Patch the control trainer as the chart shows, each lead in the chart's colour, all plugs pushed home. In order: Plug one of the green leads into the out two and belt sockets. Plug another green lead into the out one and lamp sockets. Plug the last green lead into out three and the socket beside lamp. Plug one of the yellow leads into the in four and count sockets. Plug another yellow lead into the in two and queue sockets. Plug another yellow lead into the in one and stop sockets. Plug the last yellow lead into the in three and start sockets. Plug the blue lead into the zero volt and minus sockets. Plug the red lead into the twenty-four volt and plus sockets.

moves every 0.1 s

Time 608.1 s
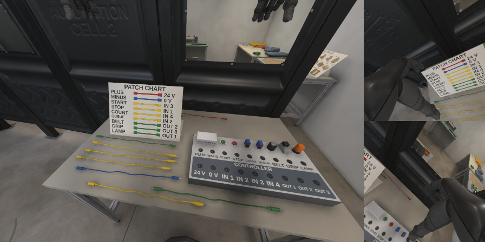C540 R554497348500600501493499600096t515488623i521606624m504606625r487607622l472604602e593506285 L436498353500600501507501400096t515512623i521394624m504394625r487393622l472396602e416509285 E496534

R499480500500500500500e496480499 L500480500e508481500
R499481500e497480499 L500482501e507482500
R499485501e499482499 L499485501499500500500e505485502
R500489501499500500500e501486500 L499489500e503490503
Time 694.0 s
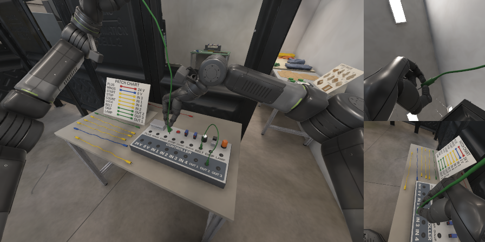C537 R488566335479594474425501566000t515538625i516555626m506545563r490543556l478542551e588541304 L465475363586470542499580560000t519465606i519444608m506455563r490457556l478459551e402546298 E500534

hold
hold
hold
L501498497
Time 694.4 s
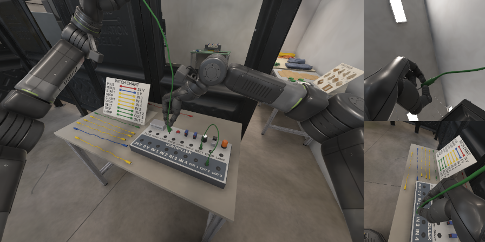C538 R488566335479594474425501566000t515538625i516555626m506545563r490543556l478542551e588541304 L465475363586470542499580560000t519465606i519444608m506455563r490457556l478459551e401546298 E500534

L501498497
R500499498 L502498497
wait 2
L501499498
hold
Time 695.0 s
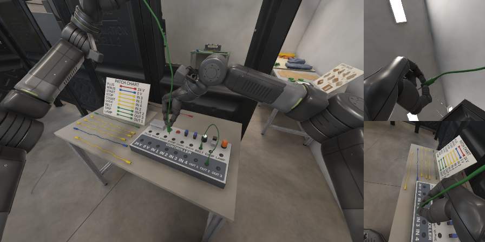C538 R488566335479594474425501566000t515538625i516555626m506545563r490543556l478542551e588541304 L466475362586470542499580560000t519465606i519444608m506455563r490457556l478459551e401547298 E500534

hold
B500502496
B501507488
B502514476
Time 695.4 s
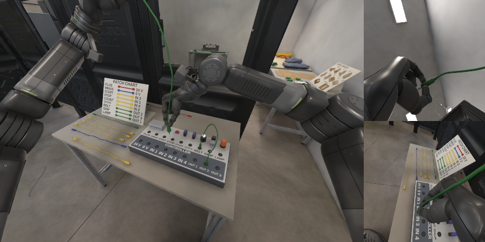C537 R488566335479594474425501566000t515538625i516555626m506545563r490543556l478542551e587541304 L466475362586470542499580560000t519465606i519444608m506455563r490457556l478459551e401547298 E500534

B503520464
B504526454
B506532444
B507537435
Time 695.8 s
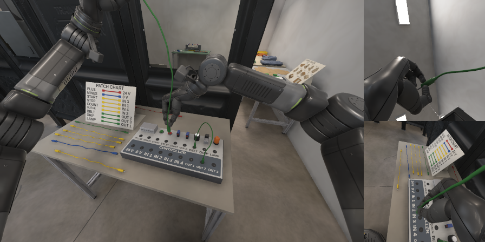C537 R488566335479594474425501566000t515538625i516555626m506545563r490543556l478542551e587541306 L466475362586470542499580560000t519465606i519444608m506455563r490457556l478459551e401547295 E500534

B508539429
B508542425
Lt501486493 B509544421
B509545419
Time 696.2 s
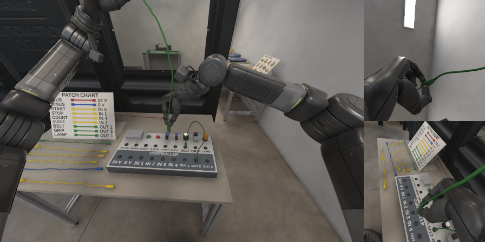C537 R488566335479594474425501566000t515538625i516555626m506545563r490543556l478542551e587541304 L466475362586470542499580560000t519465606i519444608m506455563r490457556l478459551e401547298 E500534

B509545419
B508544421
B508542425
B508539430
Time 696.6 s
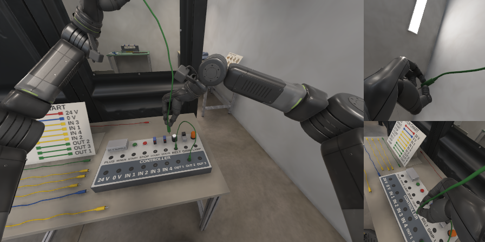C537 R488566335479594474425501566000t515538625i516555626m506545563r490543556l478542551e588541304 L466475362586470542499580560000t519465606i519444608m506455563r490457556l478459551e402547298 E500534

B507534439
B505530446
B504525456
B503519466
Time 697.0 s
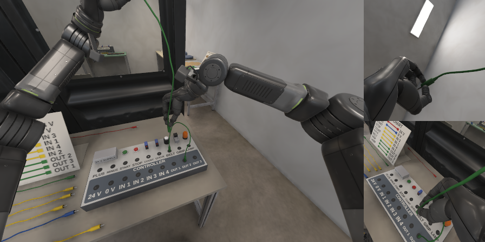C538 R488566335479594474425501566000t515538625i516555626m506545563r490543556l478542551e588541305 L466475362586470542499580560000t519465606i519444608m506455563r490457556l478459551e402547296 E500534

B502512478
B501506489
hold
hold
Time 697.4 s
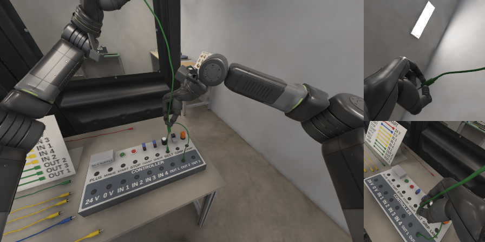C538 R488566335479594474425501566000t515538625i516555626m506545563r490543556l478542551e588541304 L466475362586470542499580560000t519465606i519444608m506455563r490457556l478459551e402547298 E500534

hold
hold
R500499499
hold
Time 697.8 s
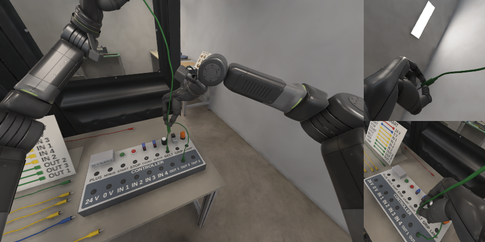C538 R488566335479594474425501566000t515538625i516555626m506545563r490543556l478542551e588541304 L466475362586470542499580560000t519465606i519444608m506455563r490457556l478459551e401547298 E500534

hold
hold
R503512500 L500514501501499501500
R504526502 L498530504
R504540502 L496543505501498501500
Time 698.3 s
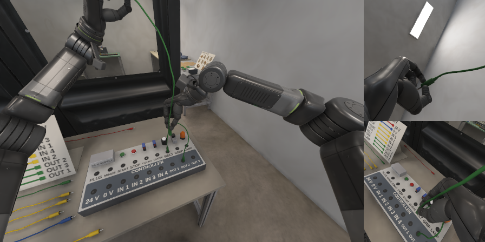C537 R489571336479594474425501566000t515538625i516555626m506545563r490543556l478542551e589544304 L465480363585470542498580560000t519465606i519444608m506455563r490457556l478459551e400550298 E500534

R502544501 L496545503502498501500
R501547499e505522500 L496547501503498502500
R501548498e503521500 L496548499502498502500
R501548498 L497548499502498502500
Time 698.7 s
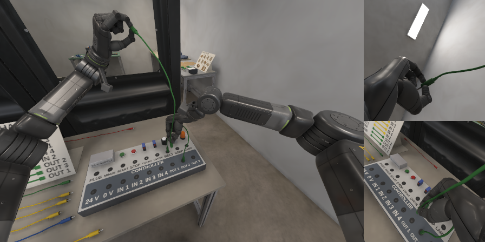C538 R489591336479594474425501566000t515538625i516555626m506545563r490543556l478542551e591552304 L463501364585470545495578562000t519465606i519444608m506455563r490457556l478459551e396560295 E500534

R501547499 L498548499502498502500
R501548499 L498550500502499502500
R501546499 L499550500501499502500
R501540499 L500547498501499501500e496519493
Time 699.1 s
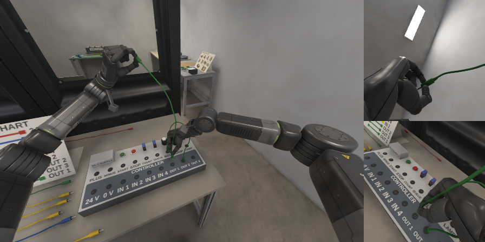C538 R489610336479594474425501566000t515538625i516555626m506545563r490543556l478542551e591562304 L462520365584471546492577564000t519465606i519444608m506455563r490457556l478459551e394570292 E500534

R501531499 L501541496501499501500
R500517499e499506500 L501525496
hold
R501499499
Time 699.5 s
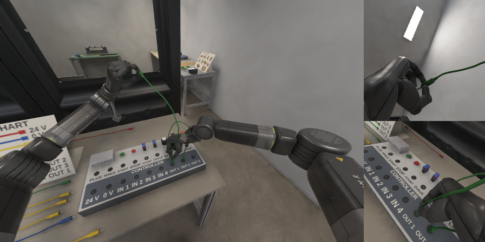C538 R489616336479594474425501566000t515538625i516555626m506545563r490543556l478542551e591566304 L462529364584471546491576564000t519465606i519444608m506455563r490457556l478459551e393575289 E500534

Lt500486493
hold
hold
L501499499
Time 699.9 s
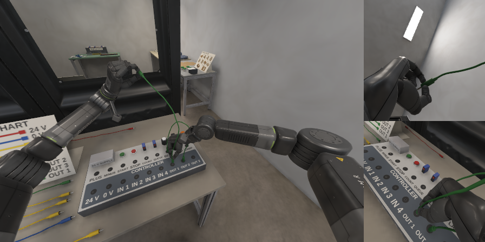C538 R489616336479594474425501566000t515538625i516555626m506545563r490543556l478542551e591566304 L462529364584471546491576564000t518465606i519444608m506455563r490457556l478459551e393574290 E500534

R501499500 L501499500
hold
R501499500 L502499500
hold
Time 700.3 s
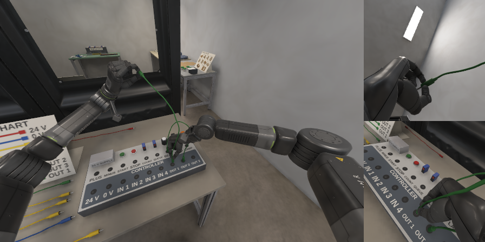C538 R489616336479594474425501566000t515538625i516555626m506545563r490543556l478542551e591566304 L462529365584471546491576564000t518465606i519444608m506455563r490457556l478459551e393574290 E500534

hold
hold
R500502498503500502500
R500504498505500503500
R500506498
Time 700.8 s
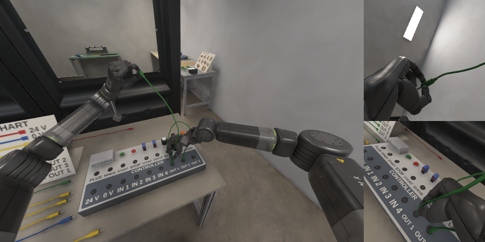C538 R489617336477595478425497566000t515538625i516555626m506545563r490543556l478542551e592567303 L462529365584471546491576564000t518465606i519444608m506455563r490457556l478459551e394574290 E500534

R501505498
R501505499
R501504499
R501505499
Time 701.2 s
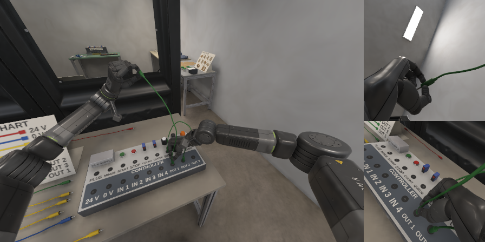C538 R489620336476595478425496566000t515538625i516555626m506545563r490543556l478542551e592568303 L462529365584471546491576564000t518465606i519444608m506455563r490457556l478459551e393574290 E500534

R500505499
R501505499
hold
hold
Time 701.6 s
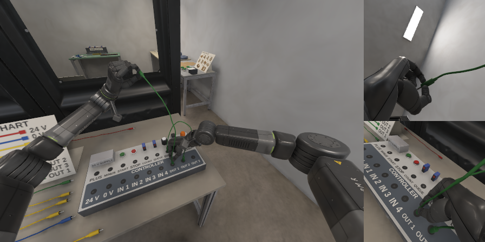C537 R489620336476595478425496566000t515538625i516555626m506545563r490543556l478542551e592569303 L462529365584471546491576564000t518465606i519444608m506455563r490457556l478459551e393575290 E500534

hold
R501504498t502516495i503483494
R501505498t502517494
R502508498i503482493
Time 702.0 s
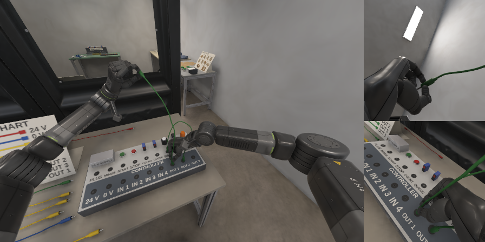C537 R489621336476595478425496566000t515539625i516555626m506545563r490543556l478542551e592569303 L462529365584471546491576564000t518465606i519444608m506455563r490457556l478459551e394575290 E500534

R502511498
R502513498
R502514498
R502513498
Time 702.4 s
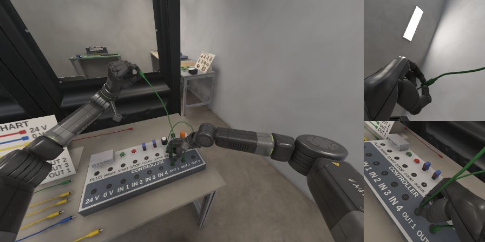C537 R489623337475595478425495566000t516538625i516554626m506545563r490543556l478542551e592571303 L462529365584471546491576564000t518465606i519444608m506455563r490457556l478459551e393575291 E500534

R502512498
hold
R502512498
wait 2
R501506498500502499500t500515495i502485495l500499501
R501500499500504499500t500505497i501496497m500499505r500499502l501498503
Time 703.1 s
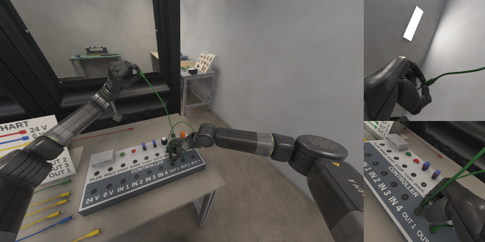C537 R489623337475595479425495566000t516538625i516554626m506545563r490543556l478542551e592571303 L462529365584471546491576564000t518465606i519444608m506455563r490457556l478459551e393575291 E500534

R500499499499505499500t499494499i499507499m500497507r500498505l501498506 L500499500
R501497500499504499500t500490499i499512499m500500508r500498509l501498507 L501499499499500501500
R504484504500499500500t500490500i499513500m500500506 L505503499494502504500
R508468508501495500500i499508500m500501504l500499503e504481501 L509508500488505507500
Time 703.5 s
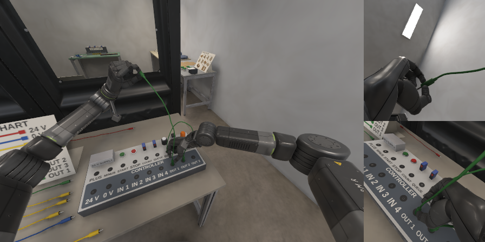C538 R490620337475595479427496568011t515528624i515566625m507544572r490540565l479539559e592570302 L463531365586476546489579560000t518465606i519444608m506455563r490457556l478459551e393574290 E500534

R511452511501495500500t500498500i500502500r500500502e505474501 L513513501482506509500
R510443509m500500502l500500501e504471501 L514514502480507510500
R508439507e503472500 L515516503479507510500
R506438505e501472500 L515516503479507510500
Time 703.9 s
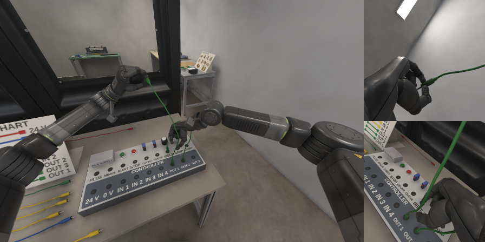C537 R493599341476595479425496566013t515527624i515566625m507544574r490540566l478539560e594559303 L468538366591499541484591539000t518465606i519444608m506455563r490457556l478459551e391571289 E500534

R505438504e498473501 L516517502478507511500
R504437503e496471501 L516517502478507511500
R506438503502499500500e497470499 L517518501479507511500
R510440505506498499500 L517518501479507511500
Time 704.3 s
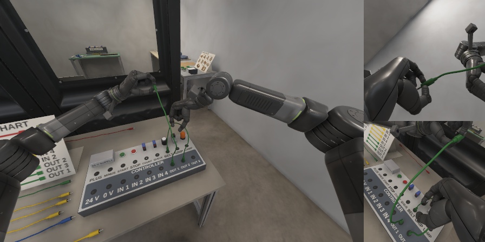C538 R494578343476595479425496566012t515528624i515566625m507544575r490540566l478539560e594548302 L474545367593520531474595517000t518465606i519444608m506455563r490457556l478459551e391565290 E500534

R521449511513497498500 L517519500479507511500
R532459517520495496500 L518520500479507511500
R536467521526494495500 L518520500479507511500
R530470519529493494500 L519520500479507511500
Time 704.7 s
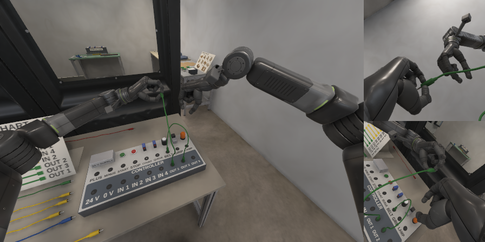C537 R506560351482598506420482557012t515528624i515566625m507544575r490540566l478539560e598542299 L481555367591541510460591490000t518465606i519444608m506455563r490457556l478459551e394560293 E500534

R514470513530492494500 L519521498479507511500
R500469507530492494500e505489494 L519522498478507511500
R489476503529492495500e502490496 L519523497478507510500
R485488502528493495500 L519524497479507510500
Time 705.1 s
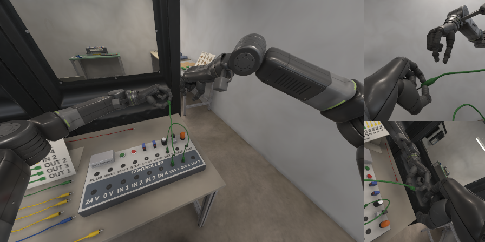C537 R507550355486592538414470541012t515528624i515566625m507544575r490540566l478539560e601538296 L487564366585552491448580471000t518465606i519444608m506455563r490457556l478459551e400556298 E500534

R481511502525494496500 L520525497479507511500
R478530501519496497500 L520523497480507511500
R480539499511497498500 L518521497482506509500
R485533498 L514518497485505507500
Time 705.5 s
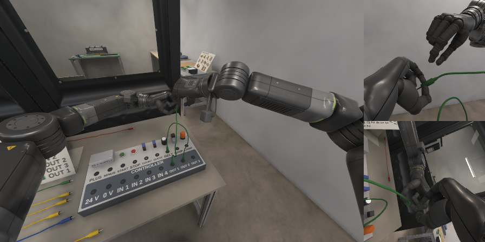C538 R498559357487579560410465526012t515528624i515566625m507544575r490540566l478539560e600543298 L495574364575557466434561456000t518465606i519444608m506455563r490457556l478459551e409553303 E500534

R491519498 L508510497491503505500
hold
hold
R500499498
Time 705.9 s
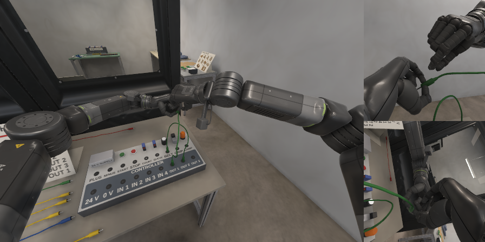C538 R497563357487579560410465526012t515528624i515566625m507544575r490540566l478539560e599545299 L496576363572557461431556454000t518465606i519444608m506455563r490457556l478459551e412553304 E500534

L500499499
hold
hold
L500500499
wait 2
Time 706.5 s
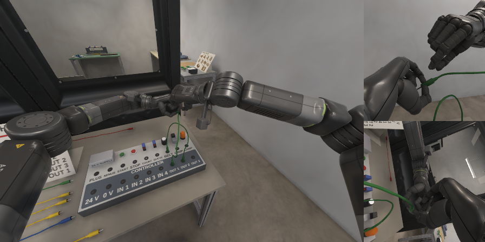C538 R497563357487579560410465526012t515528624i515566625m507544575r490540566l478539560e599545299 L496576364572557462431556454000t518465606i519444608m506455563r490457556l478459551e412553304 E500534

hold
R501503499500497502500t500502500i500498500 L500499499
R502506500501494505500m500500499
R503509501501492506500t500507498i501493498m500500497r500500498l501500498
R502509501501492506500t500499500i500499500m499500500r500500501l501500500
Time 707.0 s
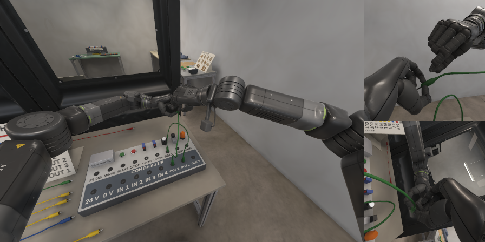C538 R497565357481578560410462521010t516529624i516565625m507544574r490540566l478539560e601549298 L496576364573557462431556454000t518465606i519444608m506455563r490457556l478459551e413553304 E500534

R499511500500493505500t500504499i500496499m499500500r500500499l500500499
R497511498500495504500t499498501i499502501m500500502r500500501l500500501
R497508497t500501500i500499500m500500501
Rt501506499i501494499m500500498r500500498l500500498
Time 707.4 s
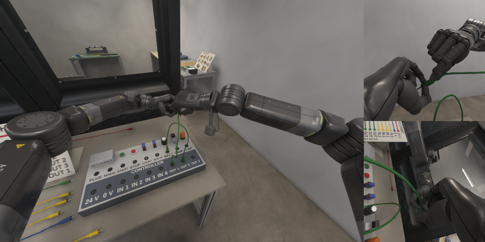C538 R496569357471576558411456514007t515531624i516563625m506543574r490540566l479539559e603553297 L496576364572557462431556454000t518465606i519444608m506455563r490457556l478459551e413553304 E500534

Rt500499501i500501501m500500501r500500501l500500501
Rm500500501r500500501l500500501
Ri499505501m500500501
hold
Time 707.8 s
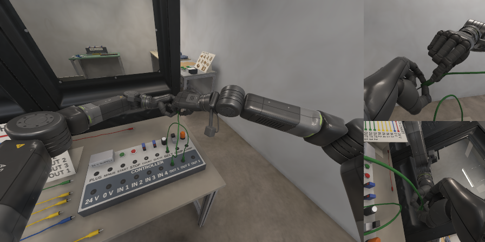C538 R496569357471576558411456514008t515531624i516563626m506543575r490540566l479539560e603553297 L496576364572557462431556454000t518465606i519444608m506455563r490457556l478459551e413553304 E500534

hold
R499499499
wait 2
Lt500487494i504516487
hold
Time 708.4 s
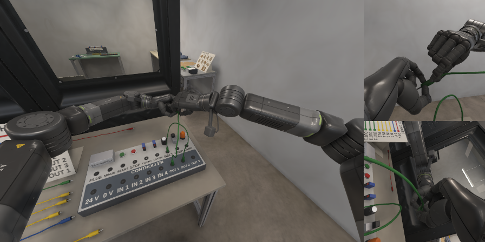C538 R496569357471576558411456514008t515530625i515564625m506544574r490540566l479539560e603553297 L496576364572557462431556454000t518465606i519444608m506455563r490457556l478459551e413553304 E500534

hold
Rt500506500i500495500
R500499499
Rt500506500i500495500
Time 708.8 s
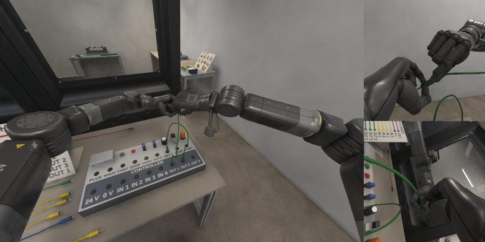C538 R496569357471576558411456514005t515532625i515562626m506544574r490540566l479539560e603553297 L496576364572557462431556454000t518465606i519444608m506455563r490457556l478459551e413553304 E500534

Rt500505500i501494500
R500499499t500505500i501495500
Rt500500499i501494500
Rt500503499i500497499
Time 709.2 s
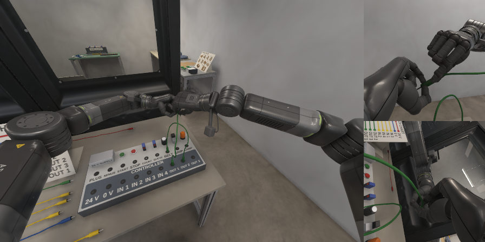C538 R496569357471576558411456514000t515537625i516556626m506543574r490540566l479539560e603553297 L496576364572557462431556454000t517465606i519444608m506455563r490457556l478459551e413553304 E500534

Rt500507497i501493497m500500499r500500499l500500499
Rt501513496i502491496m500500497r500500497l501500497
Rt501514496i502488496
Ri502488496m500500497r500500497
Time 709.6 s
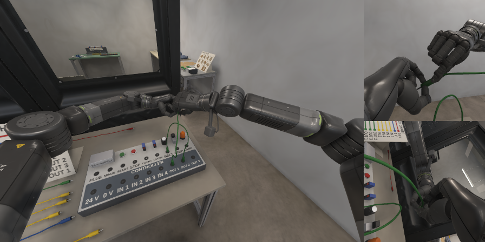C538 R496570357471576558411456514000t515538624i517555626m506544572r490540564l479539558e603553297 L496576364572557462431556454000t517465606i519444608m506455563r490457556l478459551e413553304 E500534

Rm500500497r500500497l501500497
Rm500500497r500500497
Rm500500497r500500497
Rm500500497r500500497l500500498
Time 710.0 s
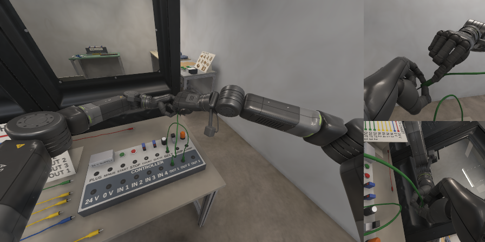C538 R496569357471576558411456514000t515538625i517555626m506544568r490540560l479539555e603553297 L496576364572557462431556454000t517465606i519444608m506455563r490457556l478459551e413553304 E500534

hold
Rm500500497r500501497l500500498
hold
hold
Rm500501498r499501499l500501499 L500498499500501501500t500493497i502509494
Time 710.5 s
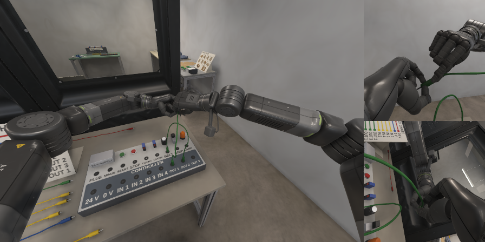C538 R496569357471576558411456514000t515538625i517555626m506544565r491541557l479539553e603553297 L496576364572557462431556454000t517465606i519444608m506455563r490457556l478459551e413553304 E500534

L500498499500502503500t501500500i500501500
L500498499499502504500t500501500i500499500
Rr500501499l500501499 L498498500499502503500t500502500i500498500
L488492506501498498500t500502500i500498499
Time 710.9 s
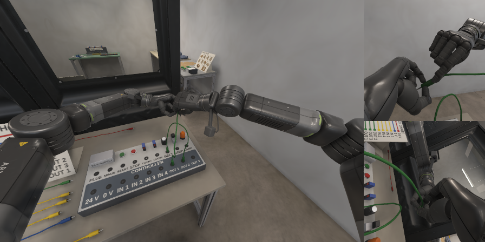C538 R496569357471576558411456514000t515538625i517555626m506545563r490542557l478541551e603553297 L495576364569559459428553456003t517467607i518443608m506455563r490457556l478459551e414552305 E500534

R500500499499500500500 L475486513502494492500t500503501i500497499
R501505501494503501500 L459483518503488487500t500507501i499491500m500501504r500502504l500501501
R503512504488507501500 L450483518504484484500t500505500i499492500m500502507r500501503l501502505
R506518507482510502500e494501504 L447484514506480483500t500502499m500502508r500502507l500501504
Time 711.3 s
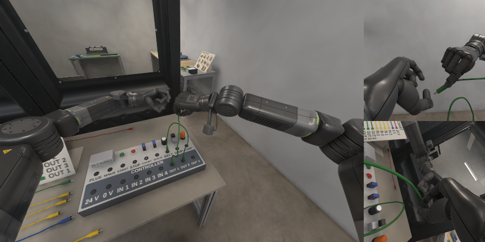C538 R496572358473580553412456520000t515538625i517555626m506545563r490542556l478541551e602554298 L483570370582550471443564449012t517473607i518435608m506456566r490458558l478460553e406555301 E500534

R508522508478512502500e495501504 L448483510507478483500m500500506r500500504l500501503e455514471
R510523509477513503500e494502504 L450479504508476484500m500499504r500500504l500500502e453512466
R510525509476513503500e494504504 L452472499508475486500m500499503r500500502
R510525509476513503500 L459462494508474488500r500500502l500500502
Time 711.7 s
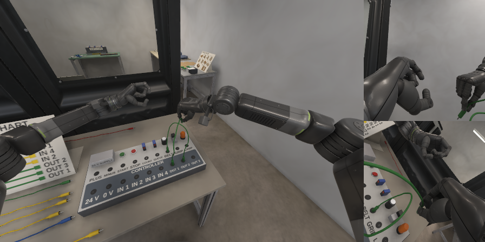C538 R501583361477593528420466550000t515538625i517555626m506545563r490542556l478541551e600554299 L462560374595531508479580444012t517472606i517434608m506456573r490459564l478460557e389560288 E500534

R510525509476513503500 L470453492507473490500
R510525509476513503500 L486450493503472492500r500500502l500500502
R511525510477512503500 L499451495499473495500r500501501
R512529510477512503500 L504462498494474500500
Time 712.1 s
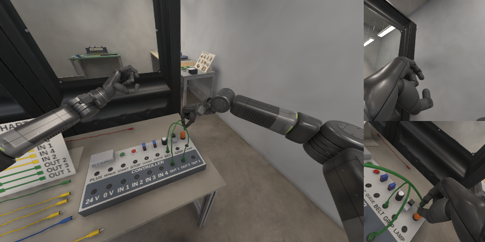C537 R504592364476597504430480569000t515538625i517555626m506545563r490542556l478541551e597558301 L456543374589521539505583444012t517472606i517434608m506456574r490459565l478460558e378564276 E500534

R512534509477512503500 L503477500490476505500r500501501l501500501
R510541508480511502500 L497493499486478511500
R506545505486508502500e491519503 L492505497484481514500
R504542502492505501500e495515501 L487513494483484517500
